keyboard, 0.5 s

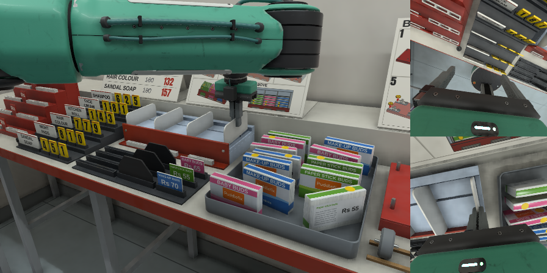R 76 302 849, 1 100 2, 85 1 -53, 3. L -584 124 995, 0 100 0, 95 0 -33, 110. Base. Camera 1226, -2 38 93, 100 5 0

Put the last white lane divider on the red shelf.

R> d1 f14 w1 k1 j1 x3
